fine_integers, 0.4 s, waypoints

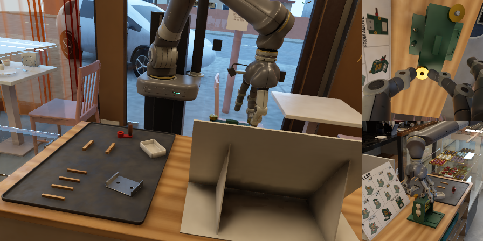R 529 386 180, 0 0 -100, -99 -11 0, 20, tips 0 -24 175, 30 95 176, 0 20 177, -30 97 176. Base. Camera 1291 245 464, -91 -10 -39, -14 99 9
52906,38617,18042,23430,-20915,22,2020,0,-2380,17527,3034,9502,17591,0,1970,17686,-3034,9720,17574,0,0,0

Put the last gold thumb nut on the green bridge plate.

52888,38651,17957,23263,-21095,57,469,0,-1308,17159,3034,9468,17606,0,473,17088,-3034,9686,17590,12,2,5
